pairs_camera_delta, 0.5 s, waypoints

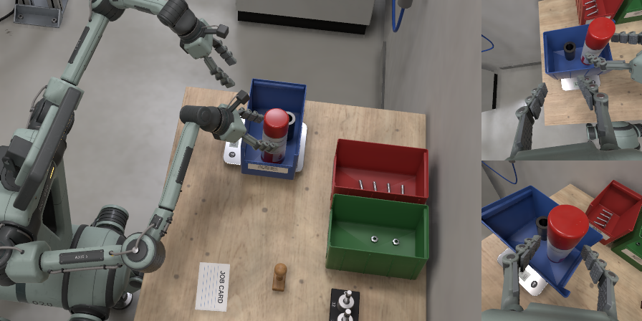R 63 -72 1977, 69 14 71, 37 77 -51, 84. L -31 -232 1985, 53 49 69, -5 83 -56, 64. Camera 1747, 2 -56 -83

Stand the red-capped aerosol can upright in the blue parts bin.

R: position x=-100 y=+2 z=-69 rotation rx=-0.1 ry=-0.2 rz=+0.1 | L: position x=+0 y=+0 z=+0
